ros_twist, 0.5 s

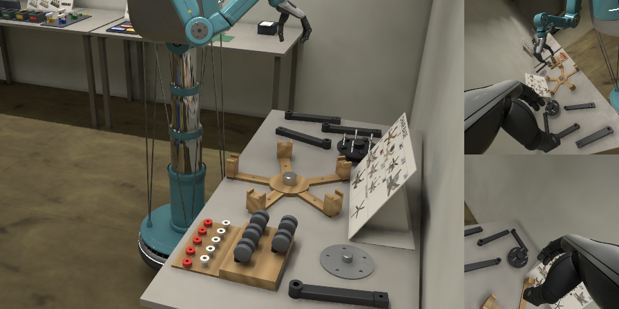R 452 -105 464, 0 0 -100, 96 28 0, 58, tips 15 10 124, 24 83 125, 6 83 125. L 471 346 601, 0 0 -100, -26 96 0, 60, tips 15 -10 124, 21 -84 125, 4 -85 125. Base. Camera 781 -1923 941, -25 85 -46, 96 29 2

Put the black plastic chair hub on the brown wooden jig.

right_twist: {linear: {x: 0.000, y: 0.000, z: 0.000}, angular: {x: 0.00, y: 0.00, z: 0.00}}
right_gripper: {position: 0.058}
right_thumb: {thumb_x: 0.000, thumb_y: 0.000, thumb_z: 0.000}
right_index: {index_x: 0.000, index_y: 0.000, index_z: 0.000}
right_middle: {middle_x: 0.000, middle_y: 0.000, middle_z: 0.000}
left_twist: {linear: {x: 0.000, y: 0.000, z: 0.001}, angular: {x: 0.00, y: 0.00, z: 0.00}}
left_gripper: {position: 0.060}
left_thumb: {thumb_x: 0.000, thumb_y: 0.000, thumb_z: 0.000}
left_index: {index_x: 0.000, index_y: 0.000, index_z: 0.000}
left_middle: {middle_x: 0.000, middle_y: 0.000, middle_z: 0.000}
cmd_vel: {linear: {x: 0.204, y: 0.120}, angular: {z: -0.500}}
